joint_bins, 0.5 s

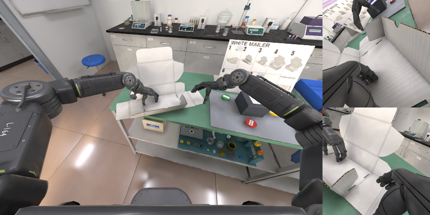R joints 69 56 -67 89 101 -55 5, 571 -207 870, -18 40 -90, 89 45 3, 81, tips 13 -10 103, 18 89 104, 4 90 105, -11 90 102, -23 87 86. L joints 91 32 -105 81 111 -42 -30, 581 64 814, 1 0 -100, -38 93 -1, 63, tips 12 -1 105, 17 -75 106, 3 -78 105, -10 -80 102, -23 -79 90. Torso joints 603. Base. Head 0 48. Camera 129 -1 1272, 67 0 -74, 0 -100 0

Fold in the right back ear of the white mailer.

115 113 144 90 149 155 122 254 128 128 128 128 128 128 128 128 128 128 128 128 128 128 128 128 128 128 129 128 128 128 204 128 128 128 128 128 128 128 128 128 128 128 128 128 128 128 128 128 128 128 128 128
